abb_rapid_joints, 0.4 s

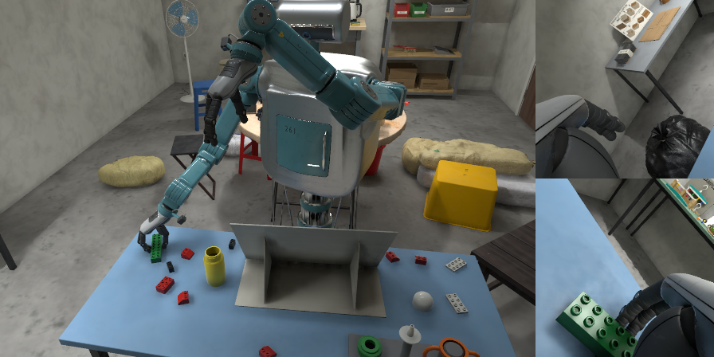R joints 25 25 -24 83 -4 -76 67, 528 -347 14, 0 0 -100, 70 -71 0, 32, tips 15 23 124, 23 70 125, 6 70 125. L joints 108 4 -51 66 50 -109 46, 569 49 549, 0 0 -100, -100 0 0, 96, tips 15 12 123, 21 -106 124, 4 -106 125. Torso joints 340. Base. Camera 1133 511 859, -72 -47 -52, -53 85 -3
T_ROB_R: MoveAbsJ [25.0,24.7,-23.5,82.7,-4.1,-75.7,67.1], vmax, fine, tool0;
T_ROB_R: g_MoveTo 32.2;
T_ROB_R: Set_thumb [15.0,23.0,123.8];
T_ROB_R: Set_index [23.3,70.2,125.0];
T_ROB_R: Set_middle [6.3,70.1,124.9];
T_ROB_L: MoveAbsJ [108.2,4.2,-50.9,65.8,50.2,-109.5,45.8], vmax, fine, tool0;
T_ROB_L: g_MoveTo 96.0;
T_ROB_L: Set_thumb [15.1,12.0,123.1];
T_ROB_L: Set_index [21.2,-105.6,124.2];
T_ROB_L: Set_middle [4.1,-106.2,125.3];
Set_torso [339.9];
Set_base [0.0,0.0,0.0];

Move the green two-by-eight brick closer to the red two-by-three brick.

T_ROB_R: MoveAbsJ [25.0,24.7,-23.5,82.5,-4.0,-75.6,67.1], vmax, fine, tool0;
T_ROB_R: g_MoveTo 55.6;
T_ROB_R: Set_thumb [14.9,13.6,123.9];
T_ROB_R: Set_index [24.3,83.4,125.1];
T_ROB_R: Set_middle [6.3,83.8,124.8];
T_ROB_L: MoveAbsJ [108.2,4.2,-50.9,65.7,50.2,-109.4,45.7], vmax, fine, tool0;
